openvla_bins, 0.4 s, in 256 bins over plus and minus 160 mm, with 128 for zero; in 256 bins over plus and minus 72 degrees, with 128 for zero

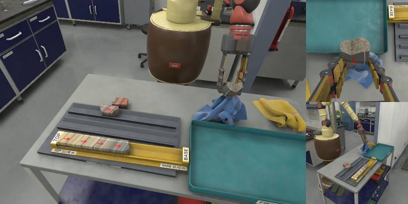R 270 -51 666, -5 94 33, -99 -7 7, 46. Base. Camera 583, 3 -74 -67

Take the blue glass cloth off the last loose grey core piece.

129 129 128 126 108 109 72 128 128 128
